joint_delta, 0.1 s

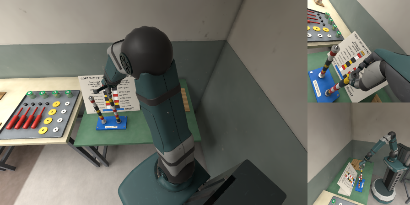R joints -1 18 120 5 8, 582 29 1050, 1 8 -100, 100 -9 0, 11, tips 16 28 125, 16 64 126, 6 45 63. Torso joints 700. Base. Head -36 52. Camera 1 129 1645, 50 -36 -78, -58 -81 0

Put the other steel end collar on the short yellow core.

R499515504481500489t501514496i502486496m500500500 B500500500
